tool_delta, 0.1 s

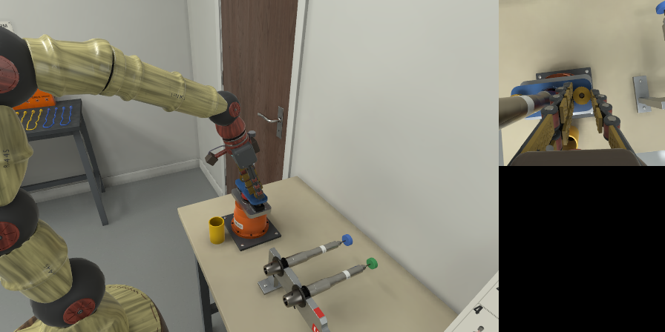R 29 490 690, 32 94 13, 37 0 -93, 27. Camera 1506, 1 51 86, 100 -2 0

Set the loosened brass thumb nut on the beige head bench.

R501502500511500469489
